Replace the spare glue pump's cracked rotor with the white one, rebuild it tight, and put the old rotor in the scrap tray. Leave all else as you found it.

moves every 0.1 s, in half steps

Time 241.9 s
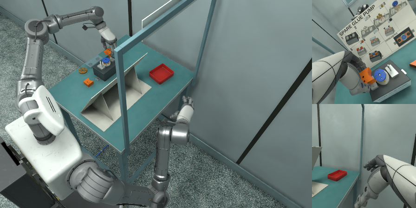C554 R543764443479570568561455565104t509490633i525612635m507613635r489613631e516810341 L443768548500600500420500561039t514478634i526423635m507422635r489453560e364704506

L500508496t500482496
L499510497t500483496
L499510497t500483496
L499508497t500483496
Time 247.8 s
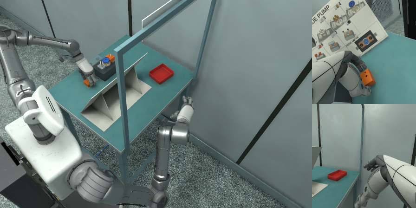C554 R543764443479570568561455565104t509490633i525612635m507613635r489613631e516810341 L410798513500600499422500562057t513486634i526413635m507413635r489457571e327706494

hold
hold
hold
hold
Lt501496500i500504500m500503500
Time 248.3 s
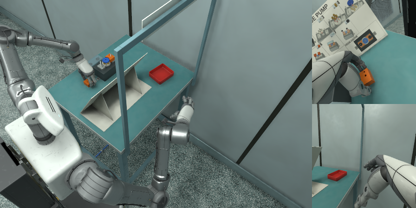C554 R543764443479570568561455565104t509490633i525612635m507613635r489613631e516810341 L410800513500600500422500562057t513486634i526413635m507413635r489457571e327706494

Lt501495500i500505500m500505500
Lt501495500i500505500m500505500
Lt501496500i500505500m500505500
Lt501496500i500505500m500505500
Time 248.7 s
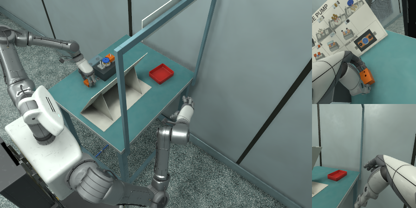C554 R543764443479570568561455565104t509490633i525612635m507613635r489613631e516810341 L410799513500600500422500562044t514480634i526420636m507420635r489457571e327706494

Lt501496500i500505500m500505500
Lt500501500i500506500m500505500
Lt500497499i499502499m500501499
Lt501489498i499503499m500503498r500500498
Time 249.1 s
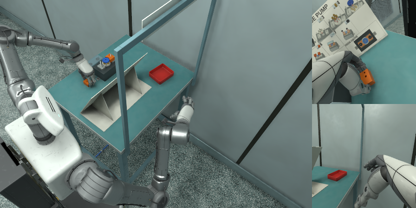C554 R543764443479570568561455565104t509490633i525612635m507613635r489613631e516810341 L410799513500600500422500562042t514480634i526423635m507422635r489457571e327706494

Lt502481497i499505499m500505498r500500497
L499488497t501482497i499507499m500507498r500500497
L499468497t501483497i499509498m500508498r500500497
L501440498t501484497i499510498m499509498r500500497
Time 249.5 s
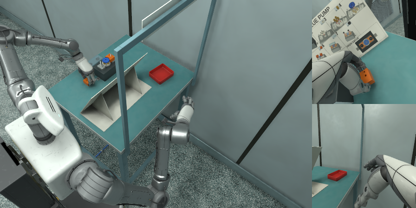C554 R543764443479570568561455565104t509490633i525612635m507613635r489613631e516810341 L410795513500600500422500562039t514477634i526422635m507422635r489456567e326705493

L503416499t501484497r500500497
L511404506t501483497r500500497
L520404518t501483496r500499497
L533410532t501483496r500499497e532478513
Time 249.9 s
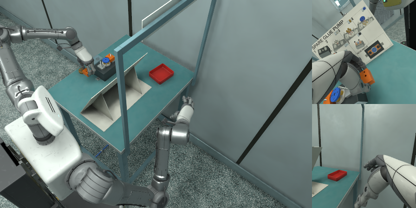C554 R543764442479570568561455565104t509490633i525612635m507613635r489613631e516810341 L413776516500600501422500562039t514478634i526423635m506423635r489456563e323702490

L545420543t501483496e550480525
L556434551500498500500t501483496r500499498e564486533
L563450560t501483497e577492538
L558474557t500483497r500499499e578496536
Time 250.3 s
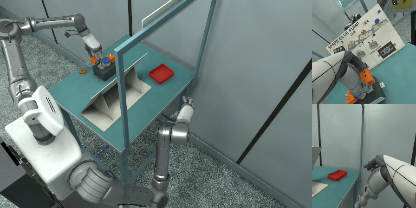C554 R543764443479570568561455565104t509490633i525612635m507613635r489613631e516810341 L425763528500600500421500562039t514478634i525423635m506423635r489455561e336699496

L545506543t500483497r500499499
L527518526502498501500t500483496
L510512510t500483496
Lt500483496
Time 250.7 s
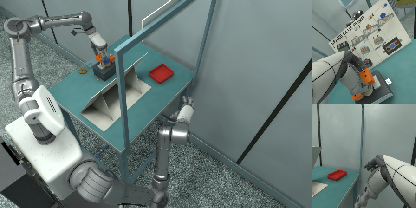C554 R543764443479570568561455565104t509490633i525612635m507613635r489613631e516810341 L430766533500600500421500561039t514478634i525423635m506423635r489454560e344700500

Lt500483496
Lt500483497
Lt500483497
Lt500483497
Lt500483496
Lt500483496
L500498496t500483496
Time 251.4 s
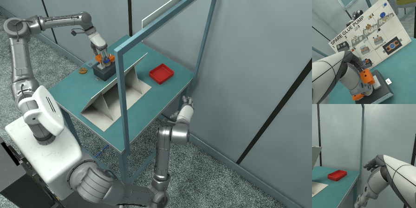C554 R543764443479570568561455565104t509490633i525612635m507613635r489613631e516810341 L430766533500600500421500561039t514478634i525423635m506423635r489454560e344700500

L502500496t500483497
L501504498t499483497
L501508498t499483497
L500508496t499483496
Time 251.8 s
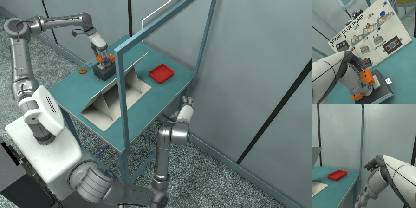C554 R543764443479570568561455565104t509490633i525612635m507613635r489613631e516810341 L431767533500600500421500561039t514478634i525423635m506423635r489454560e345700500

L500508496t499482496
L499508497t499482496
L499508497t499483496
L499508497t499483496
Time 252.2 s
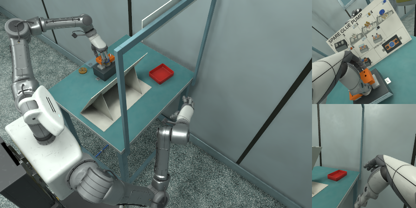C554 R543764443479570568561455565104t509490633i525612635m507613635r489613631e516810341 L430770533500600500421500561039t514478634i525423635m506423635r489454560e345701500

L500510496t499483496
L500510496t499483496
L499508497t499483497m500508498
L499508497t499483497
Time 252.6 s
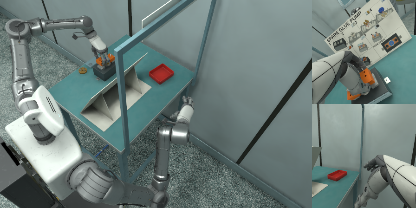C554 R543764443479570568561455565104t509490633i525612635m507613635r489613631e516810341 L430773533500600500421500561039t514478634i525423635m507423635r489454560e345702501

L501508498t499483496
L501508498t499483496
L499508497t498483496
L500510496t498483496
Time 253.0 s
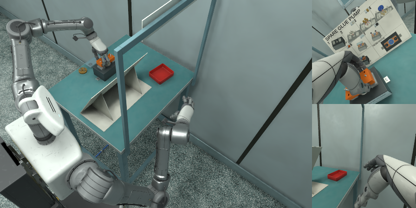C554 R543764443479570568561455565104t509490633i525612635m507613635r489613631e516810341 L431775533500600500421500561039t514478634i526423635m507423635r489454560e345703501

L500510496t498483496
L499508497t498483496
L499508497t498483496
L499508497t498483496
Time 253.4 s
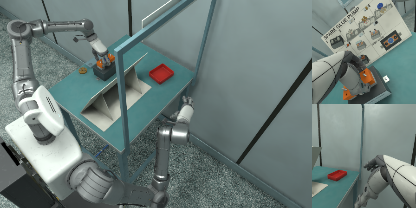C554 R543764443479570568561455565104t509490633i525612635m507613635r489613631e516810341 L431778533500600500421500561039t514478634i526423635m507423635r489454560e345704501

L499508497t498483496
L499504497t498483496
Lt498483496
Lt498483496i500508498
Lt498483496
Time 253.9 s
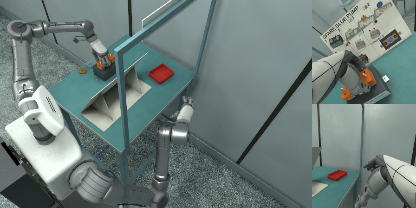C554 R543764443479570568561455565104t509490633i525612635m507613635r489613631e516810341 L431779533500600500421500561039t514478634i526423635m507423635r489454560e345704502

Lt498483496
Lt498483497
Lt498486497i499507499m500507498
Lt499495499i500503499m500503499
Lt500501500i500499500m500499500
hold
L499498497500502500500i500499500m500499500
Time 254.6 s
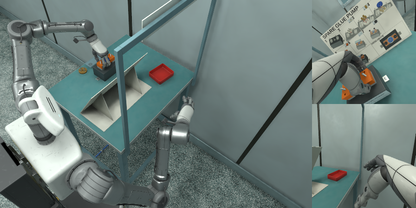C554 R543764443479570568561455565104t509490633i525612635m507613635r489613631e516810341 L430779533500600500421500561043t514480634i526421635m507421635r489454560e345704502

Lt500501500i500499500m500499500
L501498498500498500500t500502500i500497500m500497500
L500496496500498500500t499506500i500494500m500493500r500501503
L500494496t499509500i500491500m500491500r500501506
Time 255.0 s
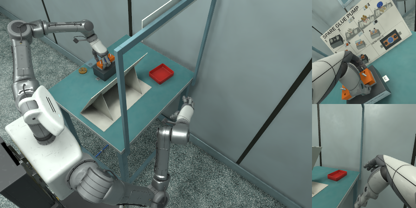C554 R543764443479570568561455565104t509490633i525612635m507613635r489613631e516810341 L431779533500600500421500561052t513484634i526416635m507416636r489455562e345704502

L499478497t499509500i499490500m500490500r500501507
L498460499t499505500m500494500r500501506e505486498
L489446512r500501505e505480496
L476442530
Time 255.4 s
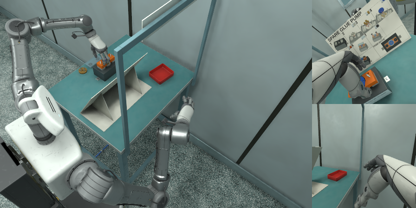C554 R543764443479570568561455565104t509490633i525612635m507613635r489613631e516810341 L429770535500600500421500561066t512490634i525408635m507408635r489456570e345701501

L460464556r500501502
L449496572
L442516580
L443524578e535526519
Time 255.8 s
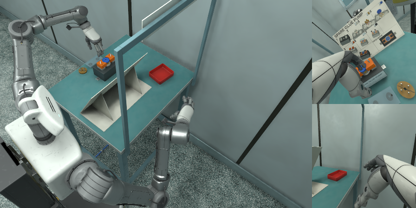C554 R543764443479570568561455565104t509490633i525612635m507613635r489613631e516810341 L420769549501600500421501561066t512490634i525408635m507408635r489457571e347704502

L452544563e538528518
L467566543
L481582522
L494580506
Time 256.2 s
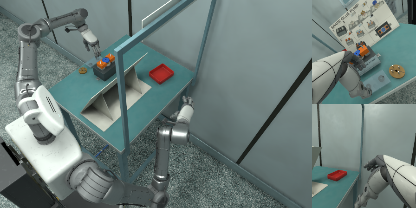C554 R543764443479570568561455565104t509490633i525612635m507613635r489613631e516810341 L412784559500600499421501561066t512490634i525408635m507408635r489457571e353711506

L499550497
L500516496
hold
hold
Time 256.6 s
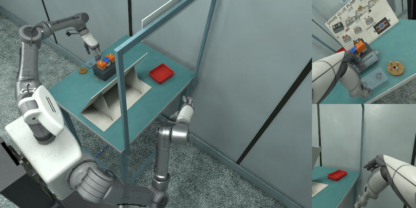C554 R543764443479570568561455565104t509490633i525612635m507613635r489613631e516810341 L412789559500600500421500561066t512490634i525408635m507408635r489457571e353714506

hold
hold
L499524497
L500548496
L502550496
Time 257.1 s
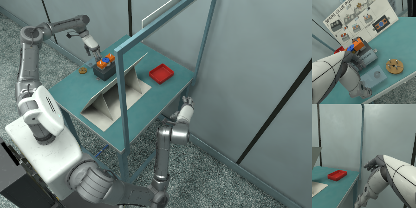C554 R543764443479570568561455565104t509490633i525612635m507613635r489613631e516810341 L412793559500600500421500561066t512490634i525408635m507408635r489457571e354717507

L501532498
L499514497
hold
hold
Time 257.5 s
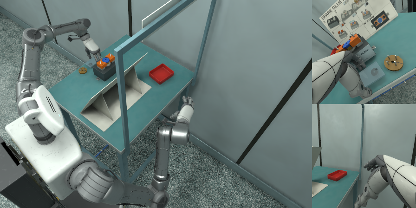C554 R543764443479570568561455565104t509490633i525612635m507613635r489613631e516810341 L412799559500600500421500561066t512490634i525408635m507408635r489457571e354719507

hold
hold
Lt501496500i500504500m500504500
Lt501495500i500505500m500505500
Lt501495500i500505500m500505500
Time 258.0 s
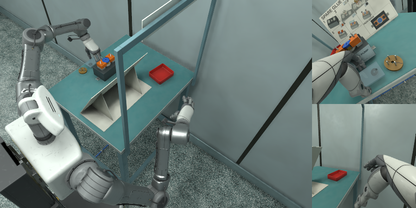C554 R543764443479570568561455565104t509490633i525612635m507613635r489613631e516810341 L412799559500600500421500561058t512487634i525412635m507412636r489457571e354719507

Lt501496500i500505500m500505500
Lt501496500i500505500m500505500
Lt501496500i500505500m500505500
Lt500501500i500501500m500501500
Lt500493500i500502500m500503499r500500499
Lt501484498i500506499m500506498r500500497
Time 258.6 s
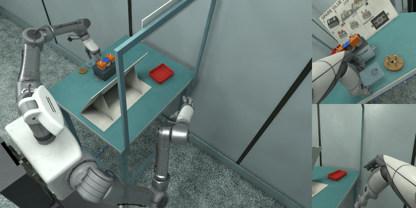C554 R543764443479570568561455565104t509490633i525612635m507613635r489613631e516810341 L412799559500600500421500561052t513485634i525417635m507416636r489457571e354719507

Lt502478497i499509499m499509498
L500486496t501480497m499510498r500500497
L500464496t501479496i499511498m499512497r500500497
L500436496t501480496m500512497r500500497
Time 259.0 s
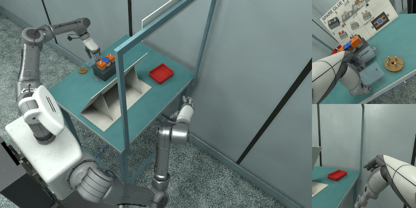C554 R543764443479570568561455565104t509490633i525612635m507613635r489613631e516810341 L412796559500600500421500561049t513482634i525417635m506417635r489457567e353718507

L499410497t501479496r500500497
L507398492t501479496m500511497r500499497
L515396485t501479496i499510499r500499497
L536412472t501479496e506464494
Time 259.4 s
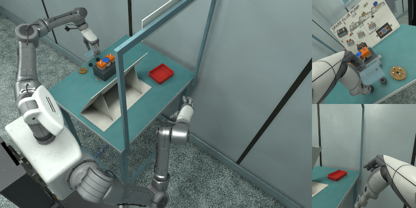C554 R543764443479570568561455565104t509490633i525612635m507613635r489613631e516810341 L414776558500600500421500561049t513482634i526418635m507417635r489456563e350710505

L560438453t501479496r500499498e509470496
L578458440t501479496e514474496
L583468436t501479496r500499499e519480499
L573484442t501479496r500498499e521488503
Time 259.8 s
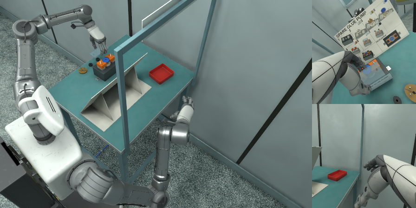C554 R543764443479570568561455565104t509490633i525612635m507613635r489613631e516810341 L429766547500600500421499561049t513482634i526418635m507417635r489455561e352704503

L555512455t501479496
L534522471t501479496
L514514487t501479496
Lt501479496
